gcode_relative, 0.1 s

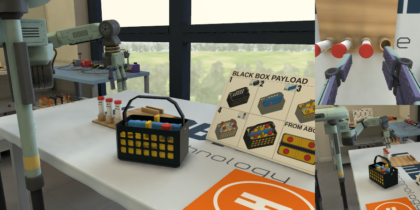R 577 -38 189, 10 -1 -99, -9 -100 0, 52. Base. Camera -305 -938 414, 77 59 -24, 61 -79 -1

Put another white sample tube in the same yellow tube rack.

G4 P0
